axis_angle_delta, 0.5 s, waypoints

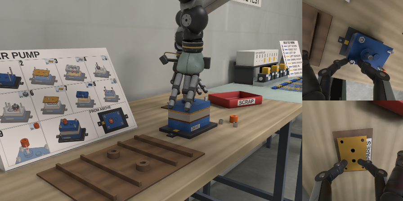R 644 -238 69, 0 1 -100, -100 1 0, 24, tips 0 -22 145, 23 103 129, 0 20 147, -23 102 129. L 417 52 114, 10 -10 -99, 29 -95 13, 22, tips 0 20 145, 23 -102 129, 0 -19 146, -23 -103 129. Base. Camera -32 737 287, 65 -73 -21, -75 -66 -1

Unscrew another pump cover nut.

right position: 0.0 0.0 0.0; rotation: -0.08 -0.08 0.99 0.8; gripper: 2.5; thumb: 0.0 -0.1 0.0; index: 0.0 0.0 0.0; middle: 0.0 0.0 0.0; ring: 0.0 0.0 0.0
left position: -0.2 0.0 0.0; rotation: 0.10 -0.10 -0.99 64.8; gripper: 2.3; thumb: 0.0 0.1 0.0; index: 0.0 0.0 0.1; middle: 0.0 0.0 0.0; ring: 0.0 0.0 0.0
base: 0.0 0.0 0.0
